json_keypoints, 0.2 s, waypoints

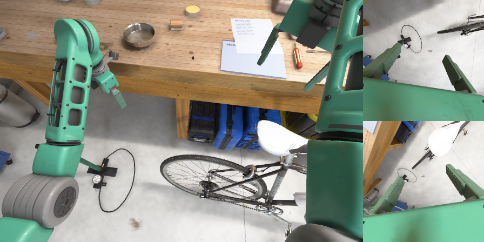R 610 50 1205, 0 0 -100, 0 -100 0, 104. L 355 481 973, 0 0 -100, 0 -100 0, 104. Base. Camera 248 42 1492, 34 31 -89, 66 -75 0
{"right": {"points": [609.7, 49.8, 1325.0, 609.7, 111.8, 1205.0, 609.7, -12.2, 1205.0]}, "left": {"points": [355.5, 480.8, 1093.2, 355.5, 418.8, 973.2, 355.5, 542.8, 973.2]}, "base": [0.0, 0.0, 0.000]}

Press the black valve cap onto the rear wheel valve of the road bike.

{"right": {"points": [609.6, 49.5, 1324.9, 609.6, 111.5, 1204.9, 609.6, -12.5, 1204.9]}, "left": {"points": [355.3, 480.4, 1093.0, 355.4, 418.4, 973.0, 355.3, 542.4, 973.0]}, "base": [0.0, -1.0, 0.001]}
